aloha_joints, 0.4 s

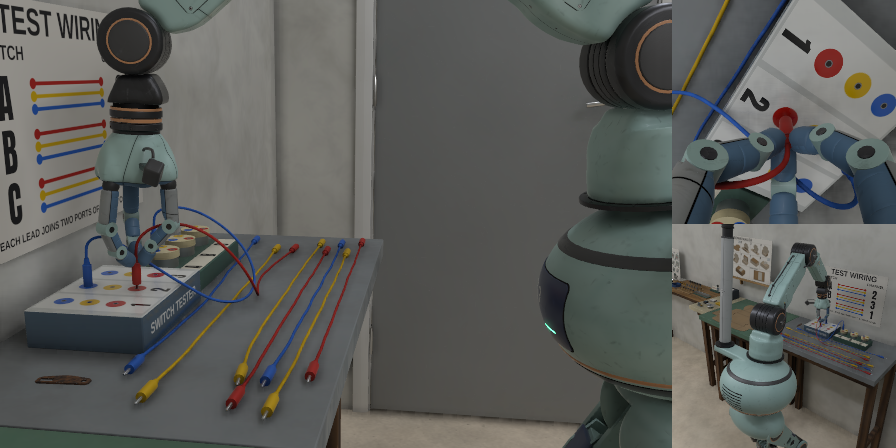R joints -11 42 81 -3 46 8, 574 110 89, 5 0 -100, 100 8 5, 0, tips 0 -7 146, 10 7 146, -5 2 144. Torso joints 278. Base. Camera 224 885 308, 13 -97 -22, -99 -14 0
[-0.187, 0.734, 1.417, -0.047, 0.806, 0.136, 0.00, 0.000, -0.007, 0.146, 0.010, 0.007, 0.146, -0.005, 0.002, 0.144, 0.278, 0.000, 0.000, 0.000]

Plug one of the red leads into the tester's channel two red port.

[-0.188, 0.760, 1.409, -0.048, 0.790, 0.138, 0.00, 0.000, 0.006, 0.139, -0.006, -0.003, 0.136, 0.008, -0.005, 0.135, 0.278, 0.000, 0.000, 0.000]
